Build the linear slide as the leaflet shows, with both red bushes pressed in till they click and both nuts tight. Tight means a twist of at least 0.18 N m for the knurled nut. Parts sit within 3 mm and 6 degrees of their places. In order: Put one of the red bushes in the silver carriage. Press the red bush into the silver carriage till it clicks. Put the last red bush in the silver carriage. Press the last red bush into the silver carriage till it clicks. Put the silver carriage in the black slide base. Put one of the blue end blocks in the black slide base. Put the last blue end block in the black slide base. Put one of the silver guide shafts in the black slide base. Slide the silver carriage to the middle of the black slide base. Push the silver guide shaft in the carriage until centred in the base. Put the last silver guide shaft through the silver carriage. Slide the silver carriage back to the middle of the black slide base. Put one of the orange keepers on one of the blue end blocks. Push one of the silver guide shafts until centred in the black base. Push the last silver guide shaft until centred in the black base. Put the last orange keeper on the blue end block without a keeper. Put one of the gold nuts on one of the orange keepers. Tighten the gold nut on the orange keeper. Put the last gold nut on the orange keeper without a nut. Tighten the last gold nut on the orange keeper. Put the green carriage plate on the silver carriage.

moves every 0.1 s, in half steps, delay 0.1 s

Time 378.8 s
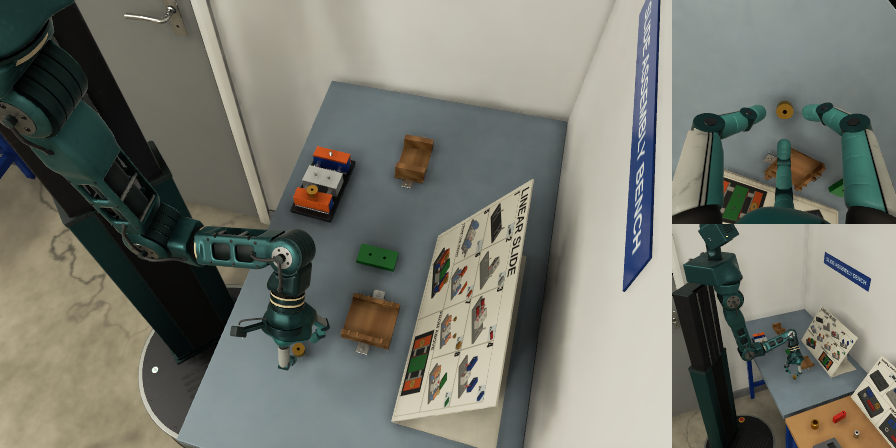C557 R465767359500600500525500597050t500467652i529517653m471517652e406715393

R500548500
R500540500
R500524500
hold
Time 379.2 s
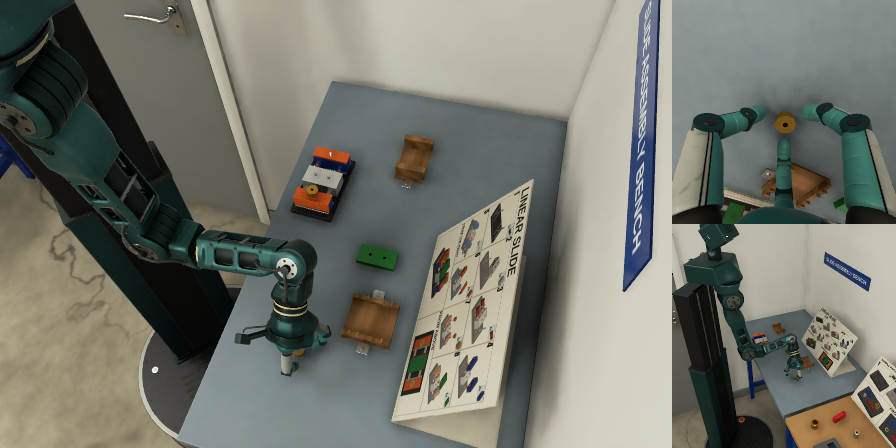C557 R465775359500600500525500597050t500467652i529517653m471517652e406715393

hold
hold
Rt500505500i495497500m505497500
Rt500510500i490494500m510494500
Rt500511500i489494500m510494500
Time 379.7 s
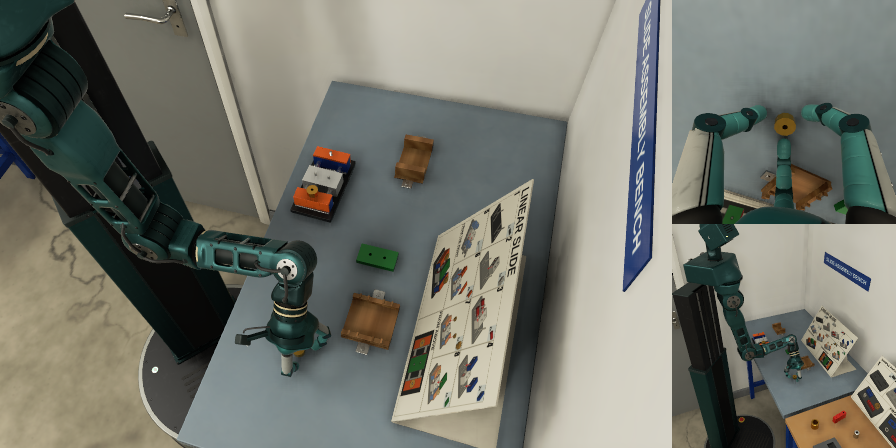C557 R465775359500600500525500597041t500471652i525515653m475514653e406715393

Rt500511500i490494500m510494500
Rt500506498i491495496m509495496
Rt500500501i498499500m502499500
Rt500502500i496498499m503498499
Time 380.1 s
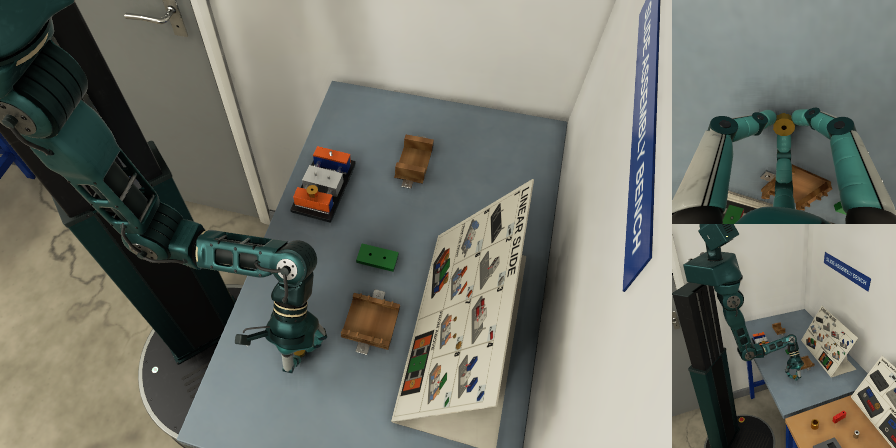C557 R465775359500600500525500597023t500480652i517510652m483510652e406715394

Rt500510496i488493494m511493495
Rt500518491i477487486m522487487
Rt500519490i475486484m524486484
R501488502500496500500t500514493i480489488m520489488
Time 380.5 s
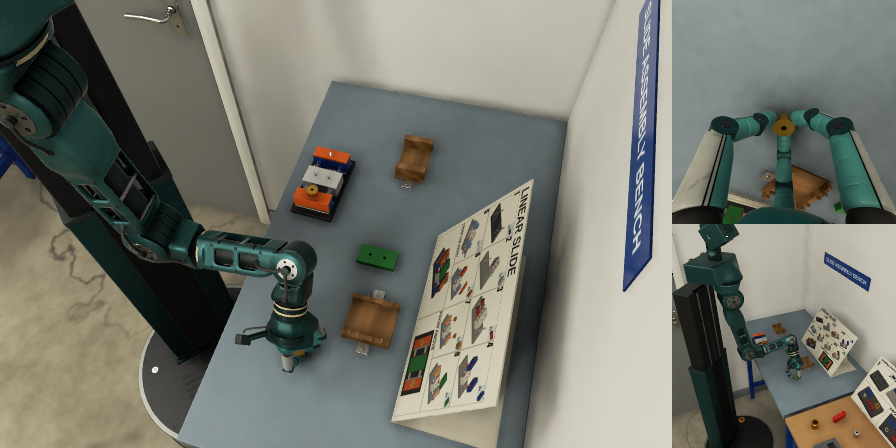C557 R465775359500600500525500597019t500482651i515509652m485509652e406715394

R500464506500490500500t500510495i485492492m514492492
R501450520500478500500t500510496i486492493m514492493
R506450540500468500500
R509458556500462500500t500511495i485492492m515492492
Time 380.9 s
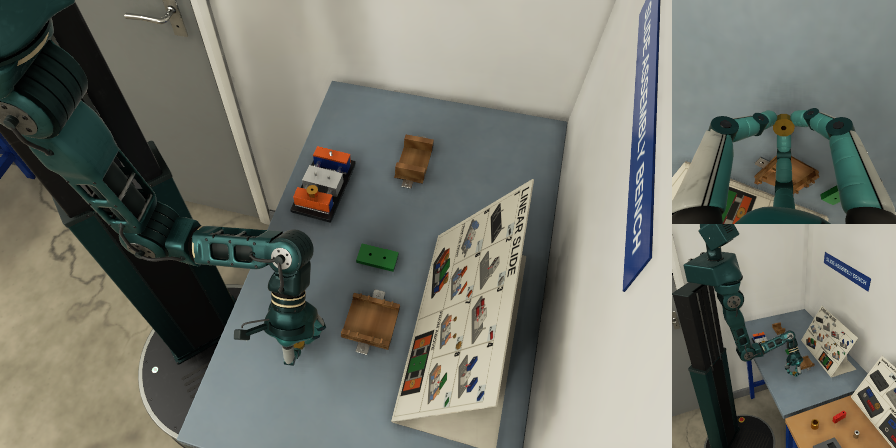C557 R466767363500600500511500599020t500481652i516509652m484509652e403716395

R509466566500460500500t500512495i483491491m516491491
R511474570500460500500t500513494i482490490m518490490
R511480570501460502500
R512484569503460500500
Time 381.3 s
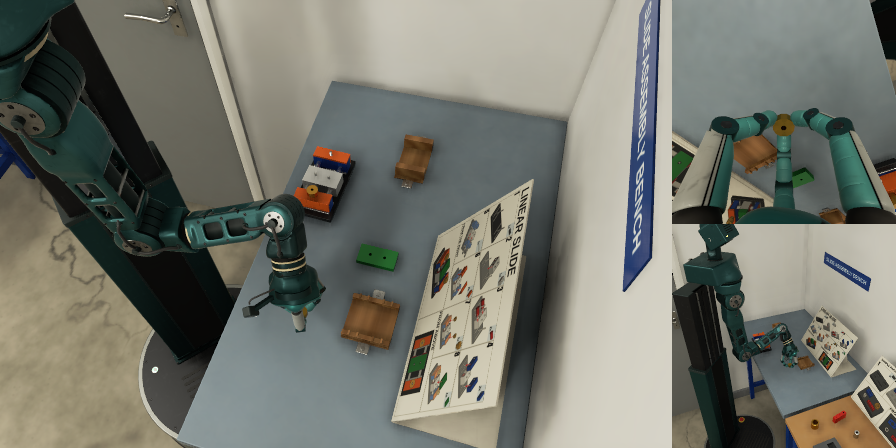C557 R468761377500600499483501598020t500482652i516509652m485509652e400716397

R511484570503460500500i483490490m517490490
R510486573500460500500
R512488572500460500500
R512490572502460499500
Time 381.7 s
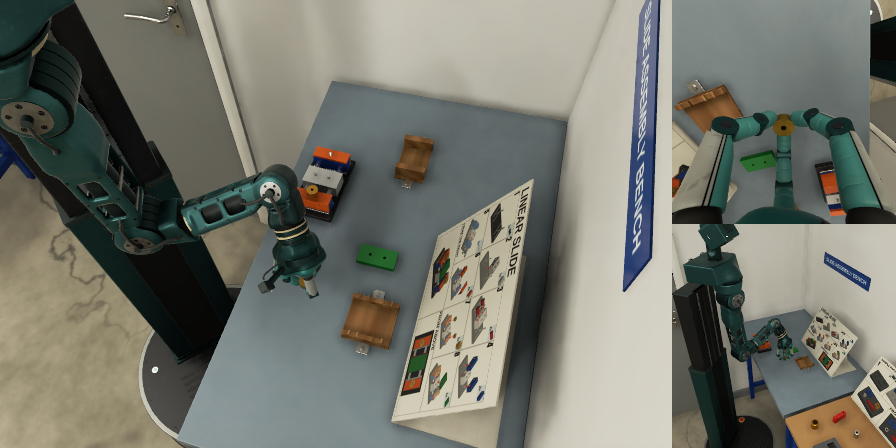C557 R470758392500600499455501589020t500482652i516509652m485509652e399716398

R512490572503460500500t500512495i484491491m516491491
R510492573503460500500
R512492572502460499500
R512492572502460499500
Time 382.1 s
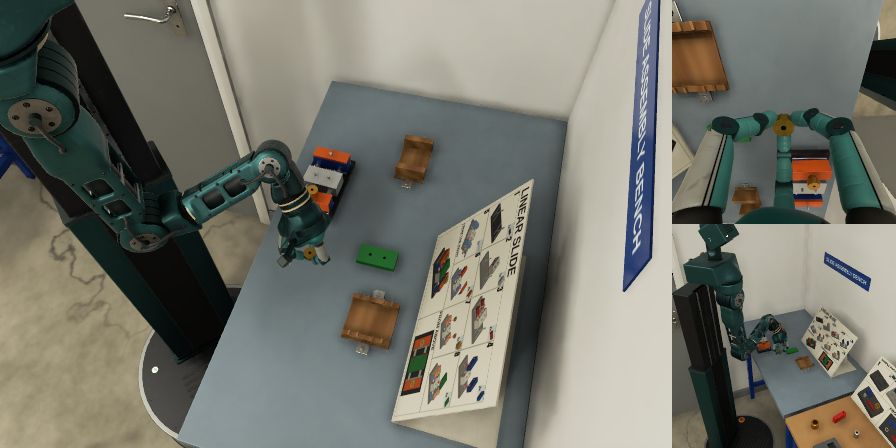C557 R472756407500600500431501573020t500482652i516509652m485509652e400716399

R510492573501460502500
R512494575501460502500t500511495m515491492
R513494573500460500500t500509495i487493493m513493493
R512496572502460499500t500507496i489494494m511494494
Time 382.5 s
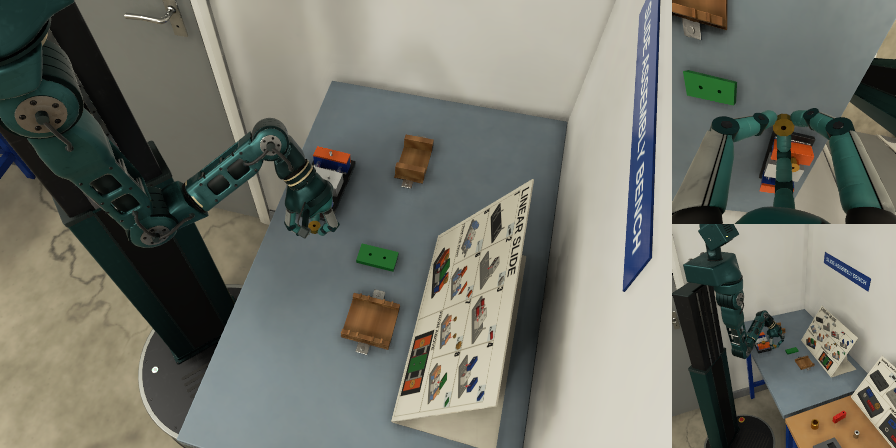C557 R475755422500600499413500550020t500481652i516509652m484509652e403716402

R512496572502460499500
R510496573503460500500t500509497i488493494m512493494
R510496573501460502500t500511495i486492492m514492492
R510496573500460500500i485492492m515491492
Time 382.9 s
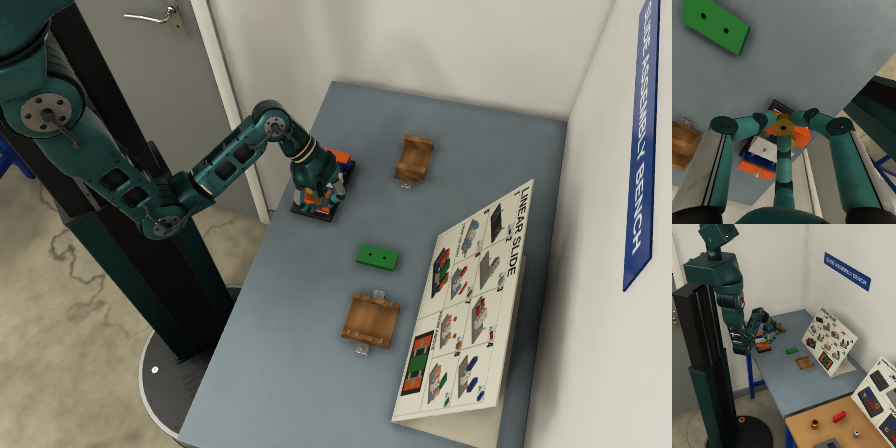C557 R477754437500600500403500523020t500481652i516509652m484509652e407715406

R512498572502460499500t500513494i483491490m517490490
R512498572502460499500t500510495i485492492m515492492
R512498572503460500500t500512495i484491491m516491491
R512498575503460500500t500513494i482490490m518490489
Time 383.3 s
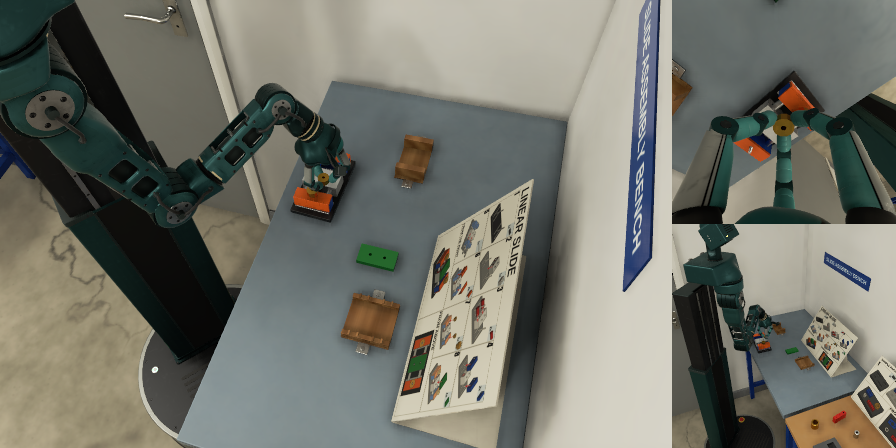C557 R479754452500600500400500494020t500481652i515509652m484509652e412713412

R512500572500460500500m519489489
R510500573500460500500
R510500573502460499500m518490489
R510506563502466499500
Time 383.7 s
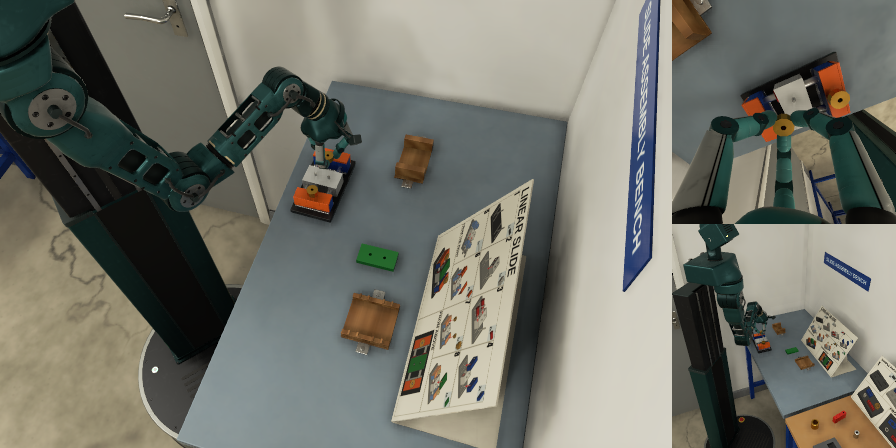C557 R482754468500600499406500466020t500481652i515509652m485509652e417710419

R508516546502474499500
R505518527503484500500
R501510510
hold
